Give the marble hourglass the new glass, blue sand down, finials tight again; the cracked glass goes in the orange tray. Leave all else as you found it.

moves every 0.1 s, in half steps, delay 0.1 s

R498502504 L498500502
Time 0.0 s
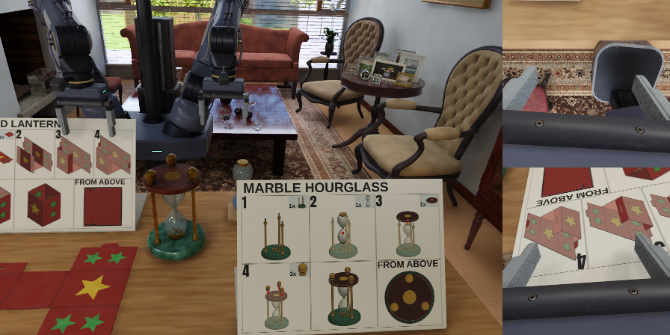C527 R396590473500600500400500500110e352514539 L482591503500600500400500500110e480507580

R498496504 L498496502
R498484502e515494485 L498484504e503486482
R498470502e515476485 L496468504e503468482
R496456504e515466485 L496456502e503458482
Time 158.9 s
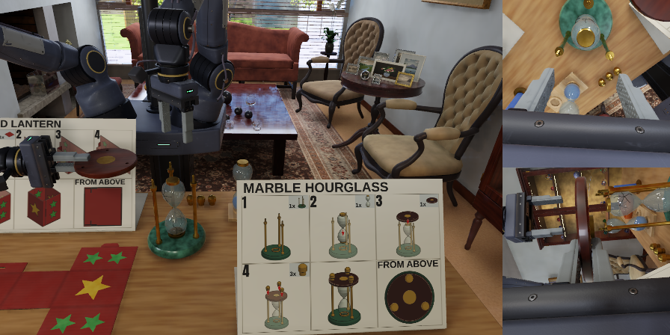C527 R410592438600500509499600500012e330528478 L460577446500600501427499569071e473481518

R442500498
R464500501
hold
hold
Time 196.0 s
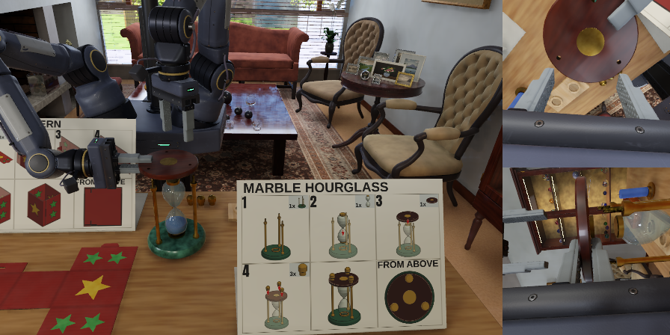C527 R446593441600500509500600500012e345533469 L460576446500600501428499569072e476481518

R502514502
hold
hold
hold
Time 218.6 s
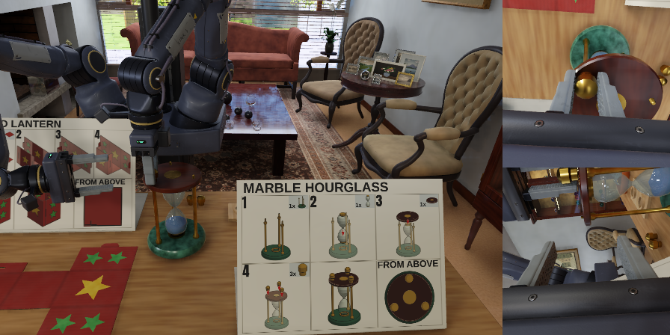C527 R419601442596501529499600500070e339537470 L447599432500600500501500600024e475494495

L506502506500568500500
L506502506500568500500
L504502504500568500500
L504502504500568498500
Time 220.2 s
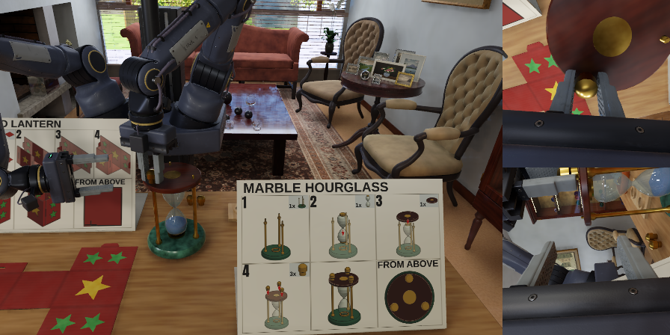C527 R419601442596501529499600500070e339537470 L447599432500600499595500470024e489500490

L502502506500498500512
hold
hold
L502502502500496500500
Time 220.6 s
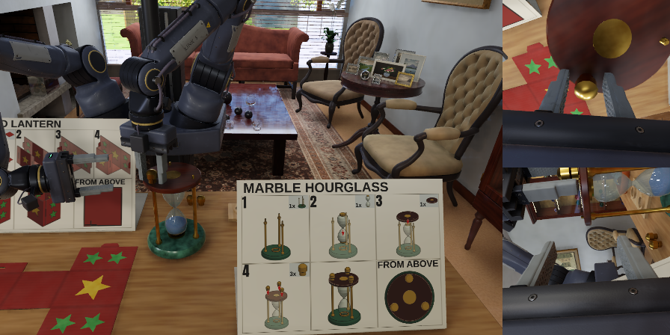C527 R419601442596501529499600500070e339537470 L447599433500600499595500470039e489500491

L500502502500484500500
L500502502500466500500e479514479
L500500502500434500500
L500500502500408500500
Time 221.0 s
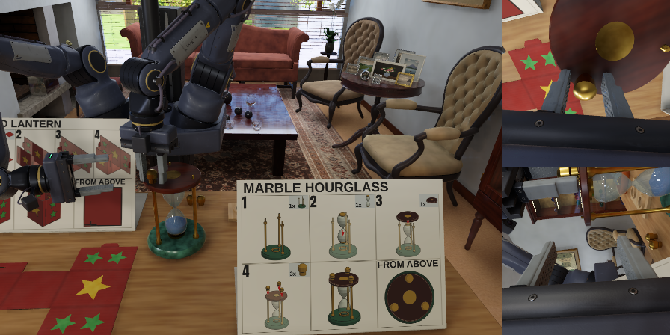C527 R419601442596501529499600500070e339537470 L447599432500600500599500483036e488499491

L500500502500396500500
L500500502500392500500
L500500504500392500500
L500500504500394500500
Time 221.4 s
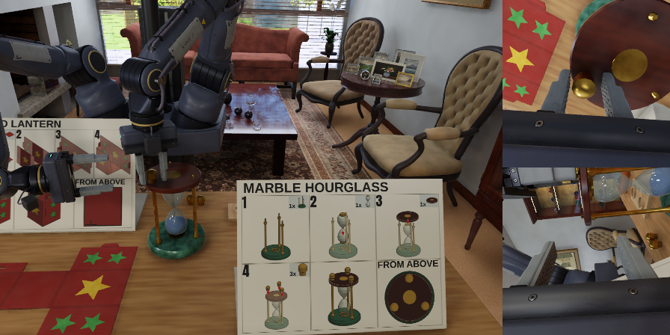C527 R419601442596501529499600500070e339537470 L447599432500600500584500554036e483497492

L500500504500392500500
L500500504500394500500
L500502504500392498500
L500502504500390498500e453510482
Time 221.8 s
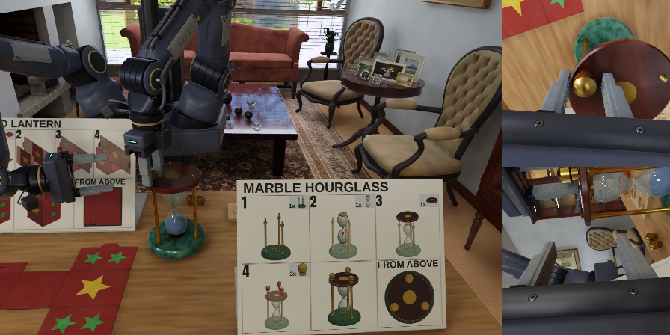C527 R419601442596501529499600500070e339537470 L447599432500600500520500598036e477495494

L500502504500392500500
L502500504500392500500
L502502502500390500500
L500500502500394500500
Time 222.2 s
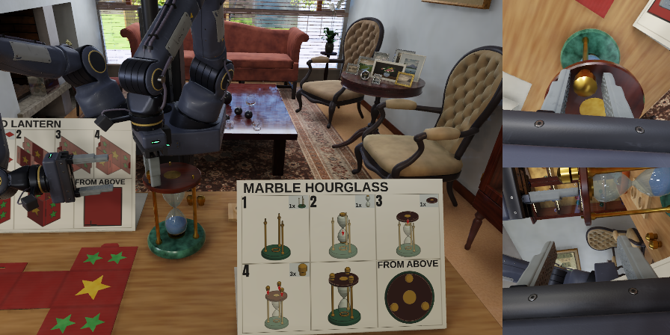C527 R419601442596501529499600500070e339537470 L448599432500600501442499582036e469493496

L500500502500394500500
L502500504500392500500
L502500504500392500500e449520482
L500500504500394500500
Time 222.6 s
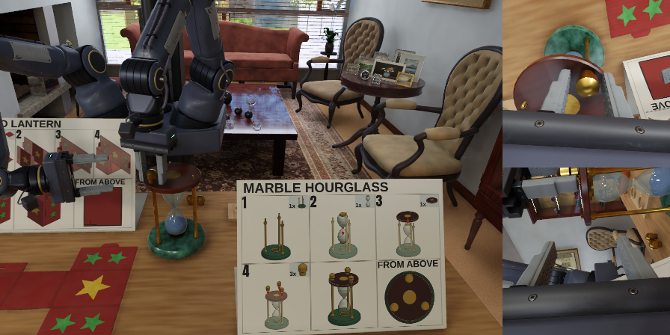C527 R419601442596501529499600500070e339537470 L448599432499600500401499514036e462492497

L500500504500394498500
L502500504500394498500
L500502502500394500500
L500502502498392500500
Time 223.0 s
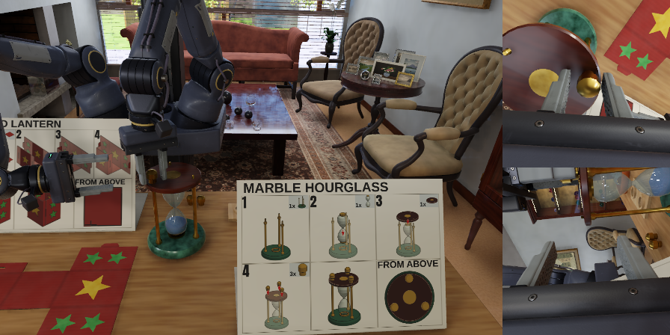C527 R419601442596501529499600500070e339537470 L448599432500600500421500439036e452493499

L502500504498390500500
L502500506500390500500
L502500504500392500500
L502502502500394500500
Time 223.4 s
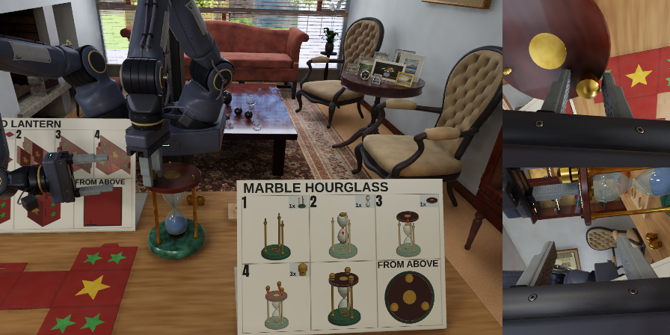C527 R419601442596501529499600500070e339537470 L447599432500600500490500400036e444494501

L502500502500392500500
L502500504500392500500e449544478
L500500504500392498500
L500502504500394498500
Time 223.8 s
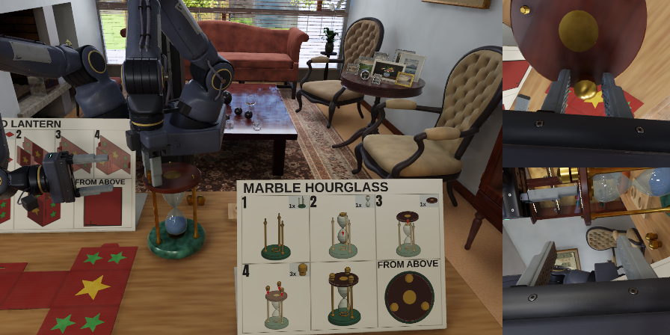C527 R419601442596501529499600500070e339537470 L447599432500600500557500418036e434498502

L500502502498392500500
L502500502498398500500
L502500504500438500500
L502500504500478500500
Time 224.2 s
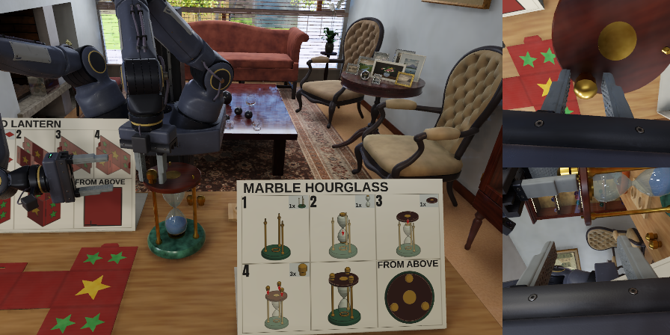C527 R419601442596501529499600500070e339537470 L447599432500600500600500492036e425504503

hold
L502500504500500500464
hold
hold
hold
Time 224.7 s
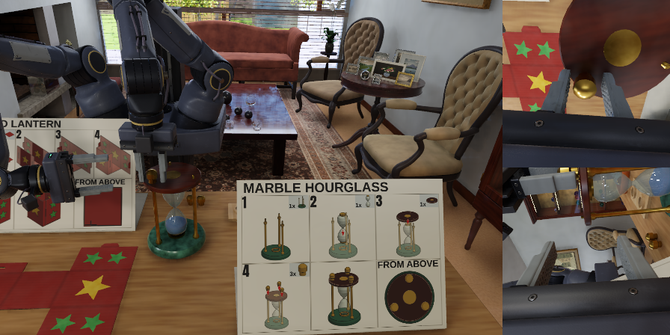C527 R419601442596501529499600500070e339537470 L447599432501600500600499502036e424505503

hold
hold
hold
hold
L504502502500514500500
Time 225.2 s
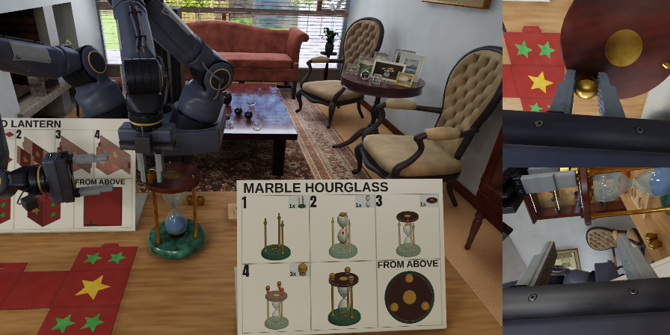C527 R419601442596500529499600500070e339537470 L447599432500600500600500502024e424505503

L504502502500532500500
L504504502500550500500
L504504502500562500500
L502504504500568500500
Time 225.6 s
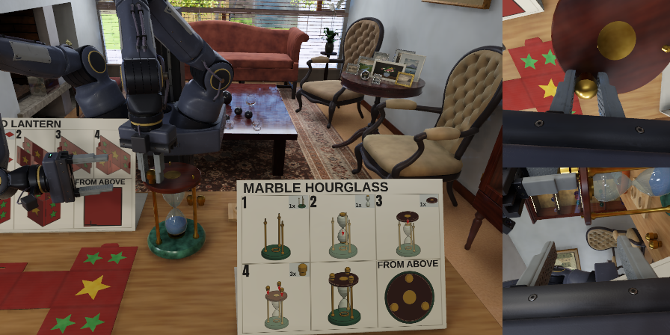C527 R419601442596500529499600500070e339537470 L447599432500600500597500475024e426503502

L502504504500570500500
L502504504500570500500e523508469
L502504504500572500500
L502504504500572500500
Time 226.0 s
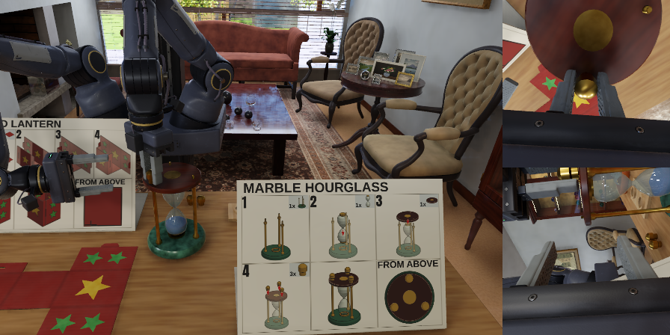C527 R419601442596501529499600500070e339537470 L447599432500600500572500431024e432500502

L502504504500570500500
L502504504500570500500
L502504506500570500500
L500504506500568500500
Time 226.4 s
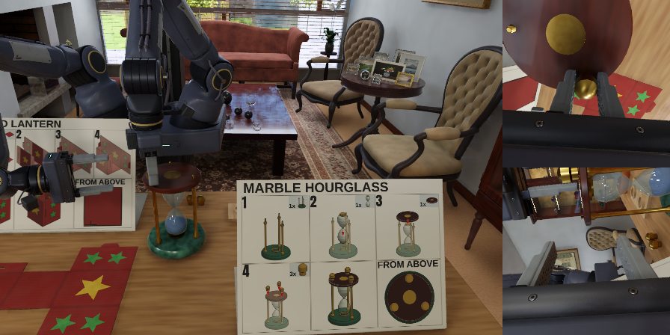C527 R419601442596501529499600500070e339537470 L447599432500600500528500404024e438497501

L500504506500570500500
L500504506500570502500
L500504506500570502500
L500504508500570500500
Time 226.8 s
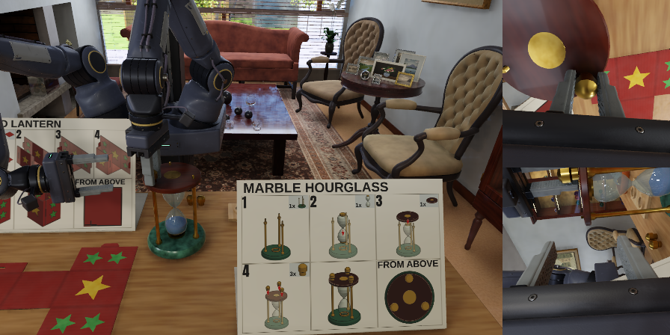C527 R419601442596501529499600500070e339537470 L448599432500600499477499403024e444494500

L500504508500570500500e517516469
L500504508500572500500
L500504508500572500500
L502504508500570500500
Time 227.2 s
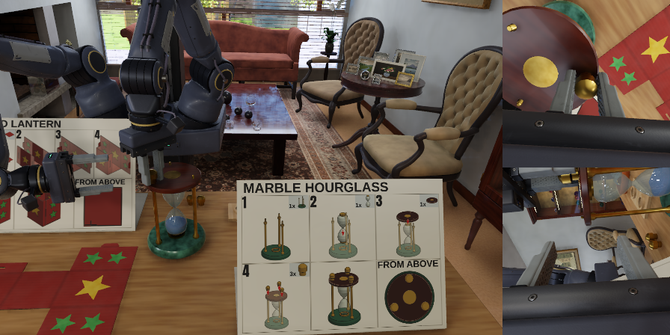C527 R419601442596501529499600500070e339537470 L448599432500600499431499427024e450493500

L502504508502568500500
L502504510502570500500
L502504510500572500500
L504504510502570500500
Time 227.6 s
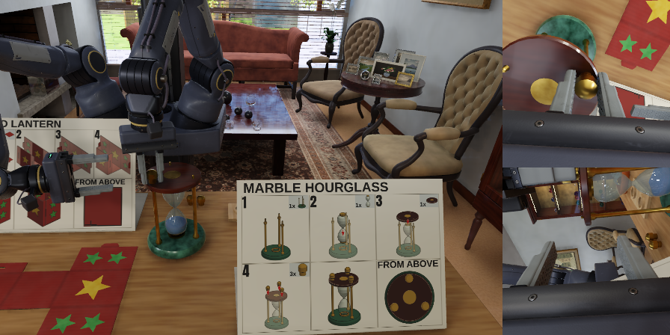C527 R419601442596501529499600500070e339537470 L447599431499600499404499471024e456492498

L504504510502568500500
L504502510502570500500
L504502510502568498500
L506504508502570498500
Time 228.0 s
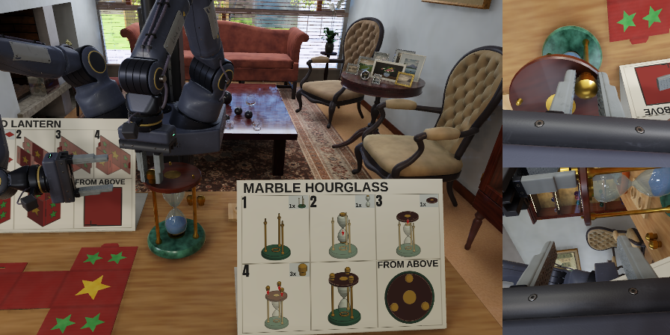C527 R419601442596501529499600500070e339537470 L447599431499600500402499522024e462492497

L506504508502570498500
L508504508500570498500
L508504506500570500500e511522468
L508504506500570498500
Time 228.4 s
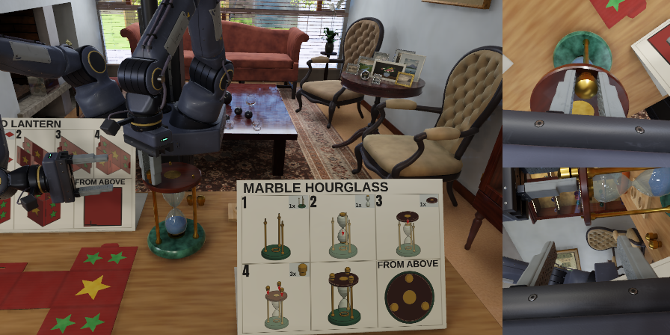C527 R419601442596500529499600500070e339537470 L447599431499600500426500567024e467493496

L506504506500568498500
L506504508502568498500
L506502508500570498500
L508502508500570500500
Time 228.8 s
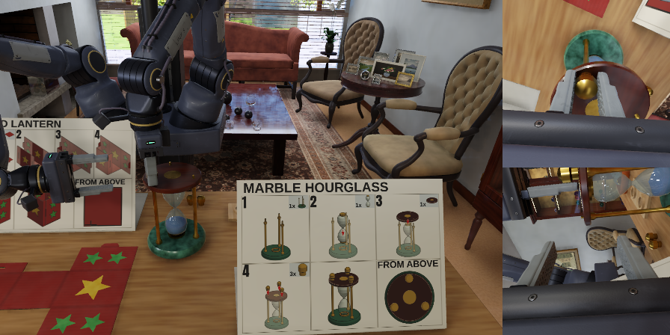C527 R419601442596500529499600500070e339537470 L447599431500600500468500595024e471493495

L506502506500570500500
L506504506500570498500
L506504506500570498500
L506502506500568498500
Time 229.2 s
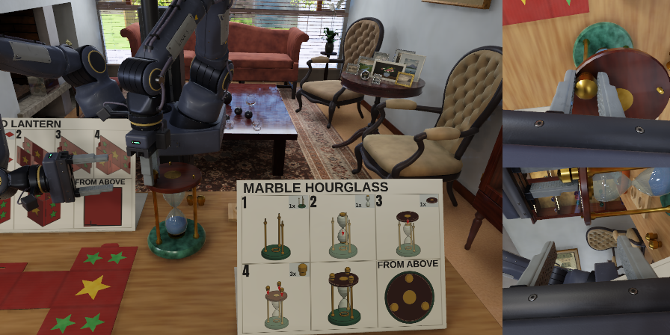C527 R419601442596501529499600500070e339537470 L447599431500600500520500598024e476494494

L506502506500570500500
L506502506500570500500
L504502504500570498500
L504502504500568498500
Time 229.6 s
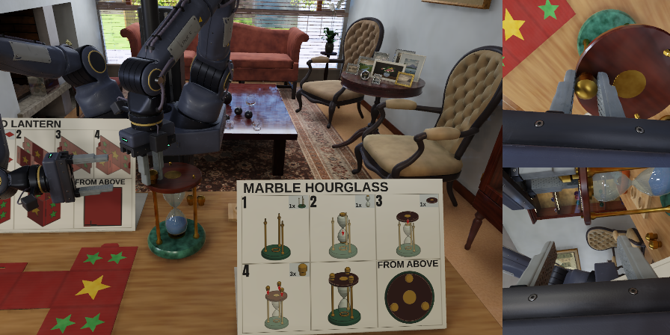C527 R419601442596501529499600500070e339537470 L447599432500600500565500576024e480496493

L504502506500570500500
L504502506500570500500
L504502506500570500500
L504502506500570500500
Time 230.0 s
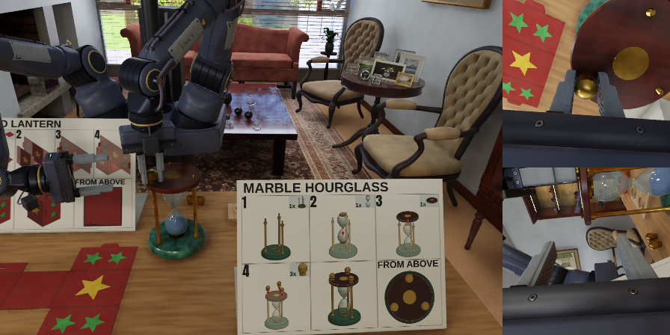C527 R419601442596501529499600500070e339537470 L447599432500600500594500533024e484498492

L502502506500570500500
L502502506500570500500
L502502506500564500500e503528472
L500502506500540500500
